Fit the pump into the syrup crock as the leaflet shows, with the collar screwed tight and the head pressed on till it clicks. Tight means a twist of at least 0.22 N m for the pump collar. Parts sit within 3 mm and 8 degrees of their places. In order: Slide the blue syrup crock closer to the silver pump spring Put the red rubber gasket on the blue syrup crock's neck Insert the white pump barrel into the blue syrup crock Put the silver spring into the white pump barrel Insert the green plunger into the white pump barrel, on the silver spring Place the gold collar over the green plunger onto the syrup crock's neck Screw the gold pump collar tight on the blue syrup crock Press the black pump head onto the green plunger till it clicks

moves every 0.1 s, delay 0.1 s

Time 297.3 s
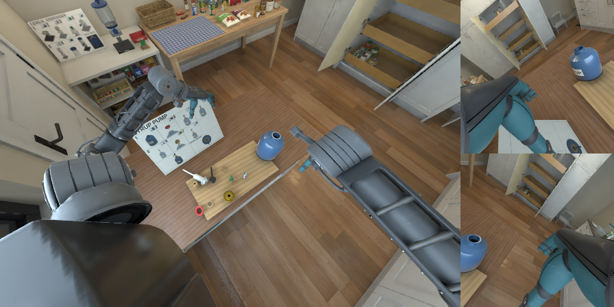C564 R568612299500600500582500557096t515488623i521606624m504606625r487607622e586563201 L470637371501600500419501442096t515512623i521394624m504394625r487393622e388622301

hold
B500502506
B500509520
B500517538
B500523552
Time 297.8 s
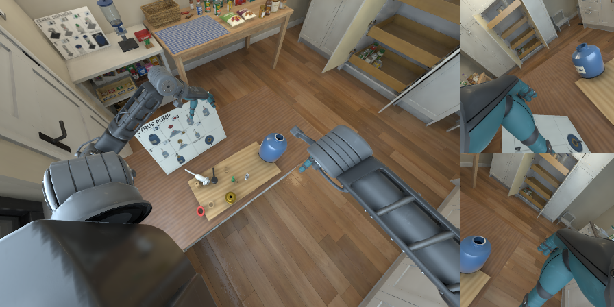C563 R563605302500600500581500559096t515488623i521606624m504606625r487607622e582556202 L464630372501600500419501441096t515512623i521394624m504394625r487393622e384615303

B501526559
B503525557
B503520546
B502513529
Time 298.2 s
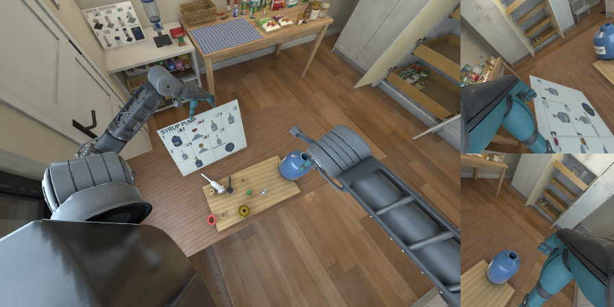C564 R563614300500600500580500560096t515488623i521606624m504606625r487607622e584564199 L463639369501600500420501440096t515512623i521394624m504394625r487393622e385624297

B501505511
hold
hold
hold
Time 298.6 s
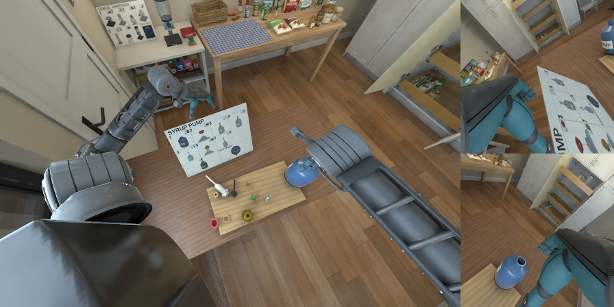C564 R567609298500600500581500558096t515488623i521606624m504606625r487607622e586559200 L468634369501600500419501441096t515512623i521394624m504394625r487393622e387619299

hold
hold
R506508496504499507500 L511493496500501501500
R511517492509497513500 L525487491499502501500
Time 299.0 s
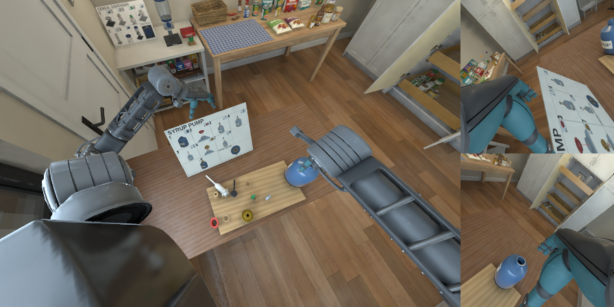C564 R567609298499600501581500559096t515488623i521606624m504606625r487607622e586559200 L468634369501600500419501441096t515512623i521394624m504394625r487393622e387619299

R515521489511497516500 L541490485499502501500
R514522489512498516500 L551497480499503502500
R514523490513498516500 L557502478499503502500
R514525490513498516500 L558504478499503502500
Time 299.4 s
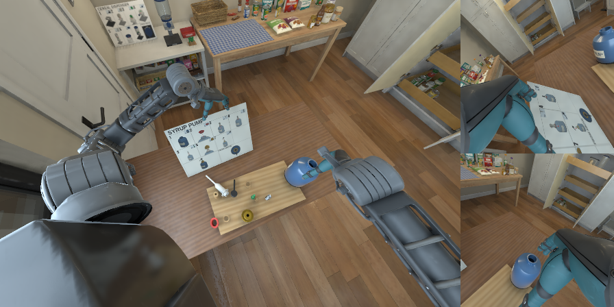C564 R572618294476596516578509562096t515488623i521606624m504606625r487607622e591569185 L487630362498600499417498445096t515512623i521394624m504394625r487393622e391615310

R514527489514500516500 L558507478499503501500
R514528489515501515500 L557508479499503501500e541496530
R514530489515501514500 L557510478498502501500e550510520
R515532490515502513500 L559510478498502501500e558520511
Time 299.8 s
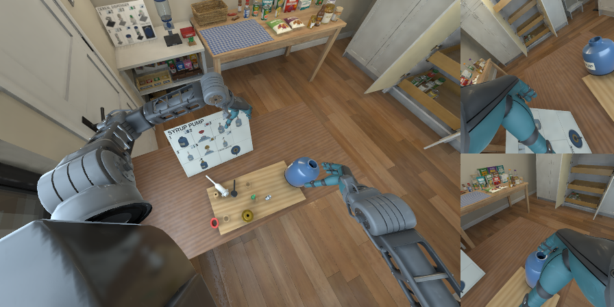C564 R577629291455583534575513565096t515488623i521606624m504606625r487607622e593581169 L512633353495600497415494448096t515512623i521394624m504394625r487393622e405609325

R515534490516504512500 L559511477499503501500
R513535490517504512500 L559512478499503501500
R513537489517505511500 L558513478499503501500
R514539490517506510500 L558513478500503501500
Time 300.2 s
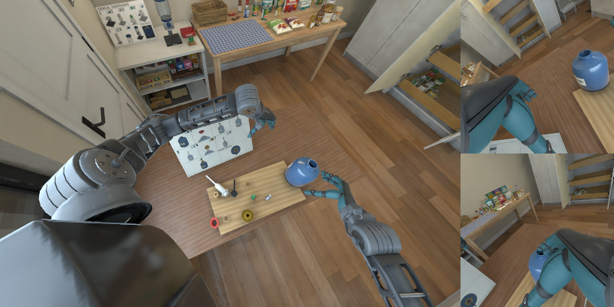C564 R582641288445566552575512565096t515488623i521606624m504606625r487607622e589593157 L534637345492600495413491451096t515512623i521394624m504394625r487393622e431618328

R513539491517507508500 L557513478500503501500
R512538491516507506500 L557514478499503501500
R510536492514507505500 L557515479499503501500
R511532494513507504500 L557515479499503501500
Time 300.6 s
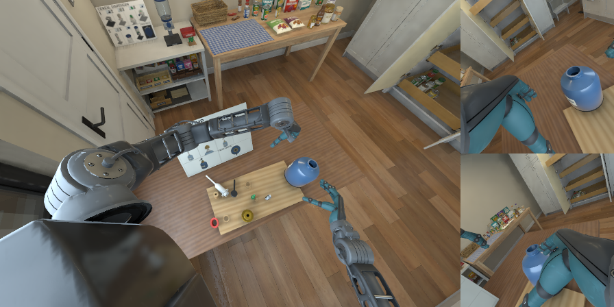C564 R588659284444542572580505559096t515488623i521606624m504606625r487607622e585601153 L562644334489599494411488456096t515512623i521394624m504394625r487393622e456621324

R508530495511506503500 L557516479500503501500
R506524496509504502500 L556517479500503501500
R504514497505503501500 L554518480499503501500
L549518482499502501500
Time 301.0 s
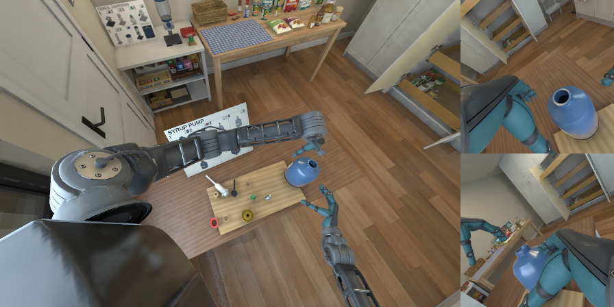C564 R592670282448528581584500554096t515488623i521606624m504606625r487607622e582608157 L586651325486599494410485460096t515512623i521394624m504394625r487393622e479618316

L538518486499502501500
L527517490
L513511496500501500500
L504505499
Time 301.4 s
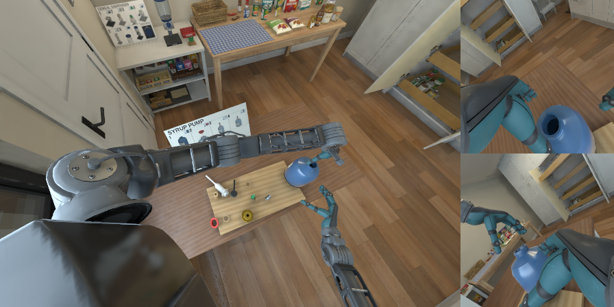C564 R592670282449527582585500553096t515488623i521606624m504606625r487607622e582609157 L601658319483598493409482463096t515512623i521394624m504394625r487393622e495611306

hold
hold
R500500500 L499500501
hold
hold
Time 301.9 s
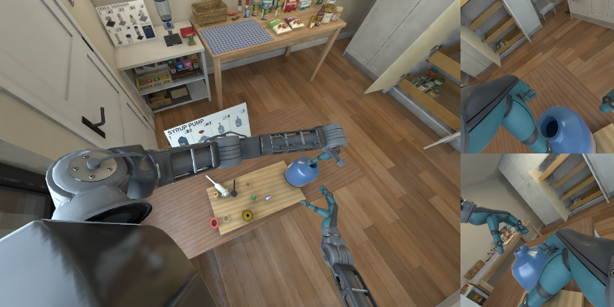C564 R592670282449527582585500553096t515488623i521606624m504606625r487607622e582609157 L602658319484598494409483463096t515512623i521394624m504394625r487393622e496610305

Li501500500r500508501
Li502500500m501500500r500538496
Li502500500m502500500r502563471
Lr502553450
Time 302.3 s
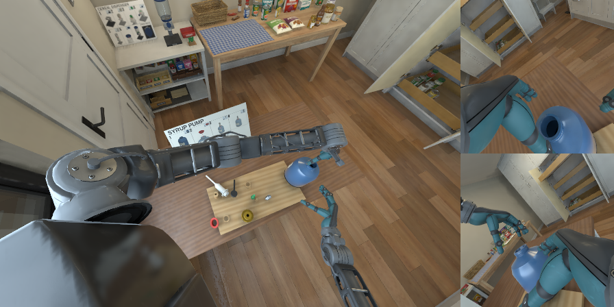C564 R592670282449527582585500553096t515488623i521606624m504606625r487607622e582609157 L601658319484598493409483463096t515512623i522395624m505394625r487420621e496610305

Lr503527454
Lr501504473
Lr500500491
Lr500499496
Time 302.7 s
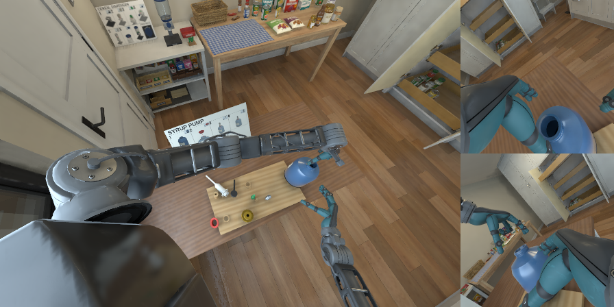C564 R592670282449527582585500553096t515488623i521606624m504606625r487607622e582609157 L601658319484598493409483463096t515512623i523394624m506394625r490460569e496610305

L499504499t500490501i501508501m500510500r500500498
L497511497
L495517497t500487501i500513501m500512500
L495519497t500495500i500505500m500505500
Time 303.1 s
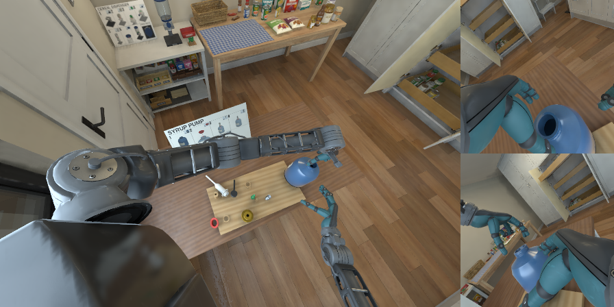C564 R592670282449527582585500553096t515488623i521606624m504606625r487607622e582609157 L601661319484598494409483463085t515503624i524402625m506403625r490460566e496611305

L497517498t500495500i500504500m500505500
L498514499t500496500i500504500m500505500
L499509499t500496500i500502500m500502500
L499504500t500488500i500506500m500505499r500500498
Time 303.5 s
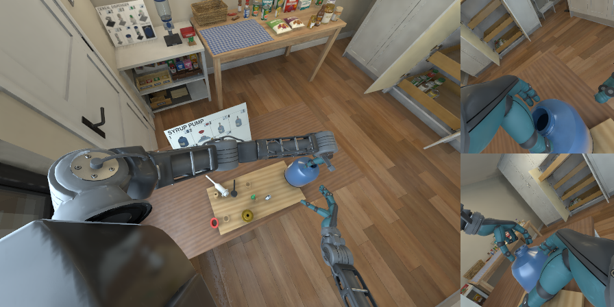C564 R592670282449527582585500553096t515488623i521606624m504606625r487607622e582609157 L599668318484598493409483463072t515496624i524410626m506410625r490460566e494614304

Lt500497500i500501500m500502500r500499500
Lt500491500i500505500m500506500r500500499
Lt500496500i500504500m501505501r500500501
Lm501505500
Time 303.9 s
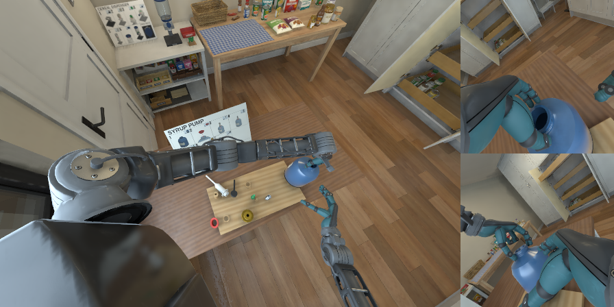C564 R592670282449527582585500553096t515488623i521606624m504606625r487607622e582609157 L599668318484598493409483463059t515488624i524414626m506414625r490460565e494614304

Lt500502500i500504500m500505500
Li500504500m500505500
Li500505500m500505500
Li500505500m500505500
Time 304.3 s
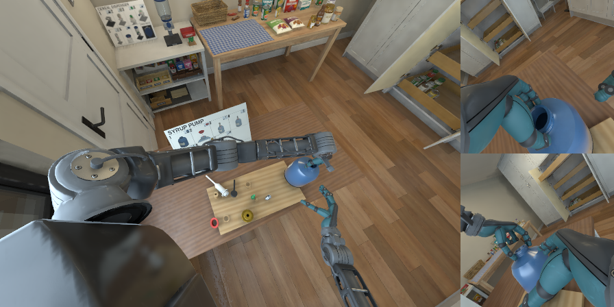C564 R592670282449527582585500553096t515488623i521606624m504606625r487607622e582609157 L599668318484598493409483463054t515489625i524419626m506421625r490460566e494614304

Li500505500m500505500
Li500505500m500505500
Li500505500m500505500
Li500506500m500505500
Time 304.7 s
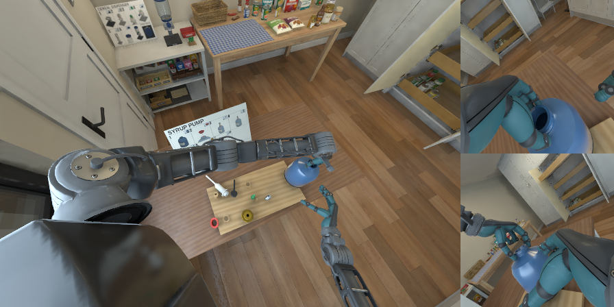C564 R592670282449527582585500553096t515488623i521606624m504606625r487607622e582609157 L599668318484598493409483463048t515490625i524425626m506427625r490460566e494614304

Li500506500m500505500
Li500503500m500500499
Lt501486499i499506499m500506498r500500499
Lt502473496i499511497m499511496r500500497
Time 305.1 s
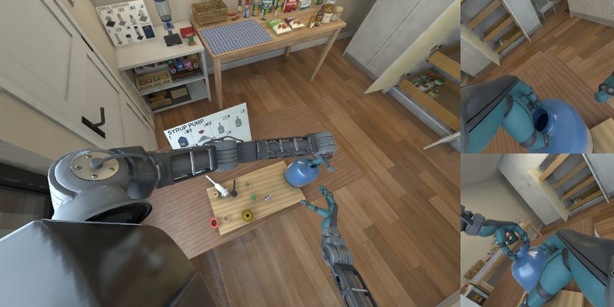C564 R592670282449527582585500553096t515488623i521606624m504606625r487607622e582609157 L599668318484599494409483463046t515490625i524429626m506429626r490460566e494614304

Lt502465492i498517495m499516494
Lr500500497
Lt503466491i498519494m500519493r500500497
hold
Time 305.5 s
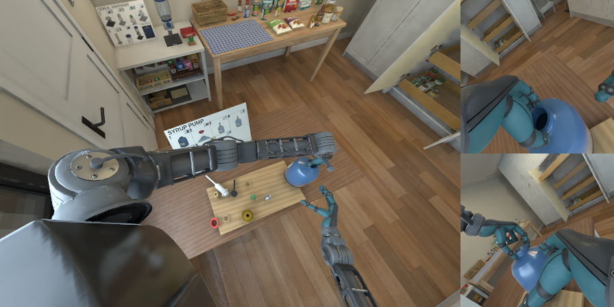C564 R592670282449527582585500553096t515488623i521606624m504606625r487607622e582609157 L599668318484599494409483463041t514486624i524430626m506430625r490460562e494614304

Lt503474495i498515496m500515496r500500497
L499500499m499514496r500499497
L498498498500500500500
L496496498501500498500t503470494i498517496m499515495r500499498
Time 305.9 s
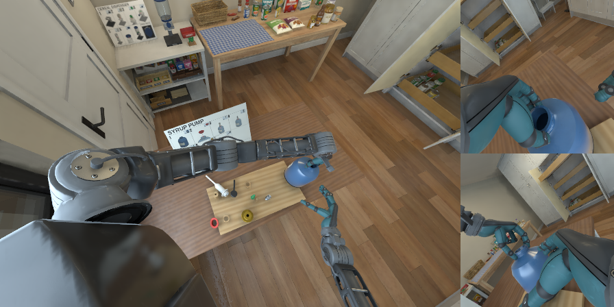C564 R592670282449527582585500553096t515488623i521606624m504606625r487607622e582609157 L599668318484599494409483463041t515487624i524430626m506430625r490459558e494614304

L491494496502500495500t504467492i498518495m499517494r500499498
L487491495503500493500t504465491i497519494
L483490493503500491500r500499499
L483490492503500490500r500499499e467517511
